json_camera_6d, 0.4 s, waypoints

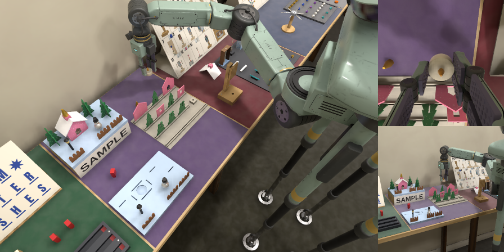R -169 -234 1044, -1 58 82, 62 -64 46, 31. Base. Camera 827, 0 -58 -82
{"arm": {"position": [-0.169, -0.234, 1.044], "rotation": [-0.785, -0.508, 0.354, 0.620, -0.639, 0.456], "gripper": 0.031}, "base": [0.000, 0.000, 0.000]}

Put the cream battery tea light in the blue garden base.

{"arm": {"position": [-0.168, -0.236, 0.978], "rotation": [-0.785, -0.508, 0.355, 0.620, -0.640, 0.454], "gripper": 0.000}, "base": [0.000, 0.000, 0.000]}
